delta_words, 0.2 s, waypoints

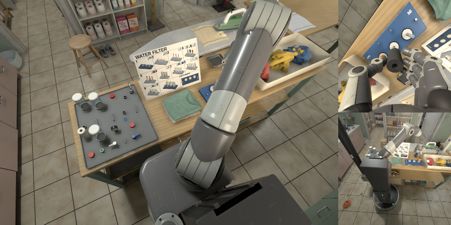R 380 686 715, 0 100 -1, -93 0 38, 38, tips 0 -31 176, 30 27 177, 0 30 178, -30 27 178. Base. Head -26 60. Camera 895, 0 87 50, 100 0 0

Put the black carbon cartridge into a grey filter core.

R right 4 up 1 away 3 tipaway 0 close 15t500503499i500500500m500496499r500500500 B500500500
